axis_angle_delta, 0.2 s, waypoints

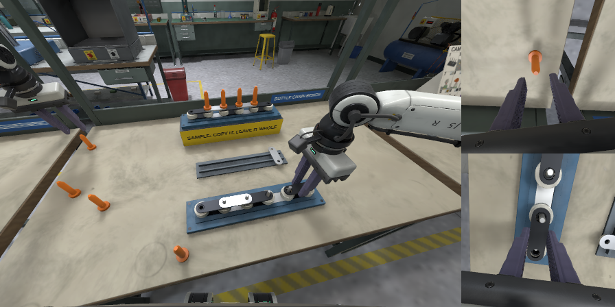R 387 -200 62, 0 0 -100, 98 21 0, 28. L 610 580 101, 23 11 -97, -43 90 0, 38. Base. Camera 150 0 448, 69 0 -72, 0 -100 0

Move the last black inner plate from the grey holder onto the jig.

right position: 0.0 0.0 -0.3; gripper: 1.7
left position: 0.0 0.0 0.0
base: 0.0 0.0 0.0
